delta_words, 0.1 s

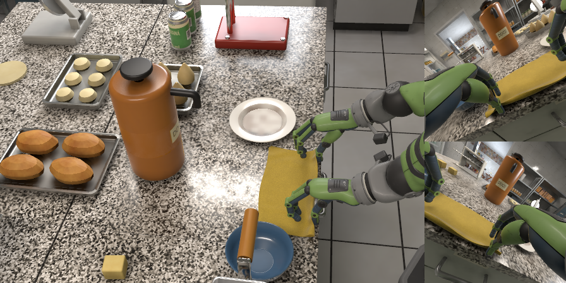R 171 916 858, -33 94 6, -93 -33 18, 27, tips 15 20 147, 23 62 144, 6 62 144. L 135 916 672, -33 94 7, 93 33 -17, 26, tips 15 -21 147, 23 -62 144, 6 -62 144. Camera 941, -6 70 71, 100 8 0

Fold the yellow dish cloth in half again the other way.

R right 2 up 2 near 1 open 4t500496500i500504500m500504500 L right 2 up 2 open 4t500505500i500497500m500497500
